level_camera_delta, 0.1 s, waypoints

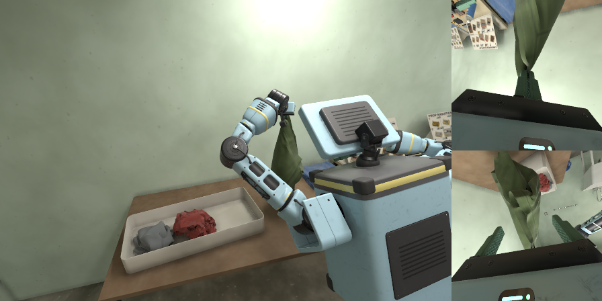R 510 524 1035, -93 36 8, -8 0 -100, 100. L 269 301 1069, 34 54 77, -91 0 40, 3. Base. Camera 906, -4 40 92, 100 9 0

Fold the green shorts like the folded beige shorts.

R500500500500500501500 L501499500500500500498 B499500500
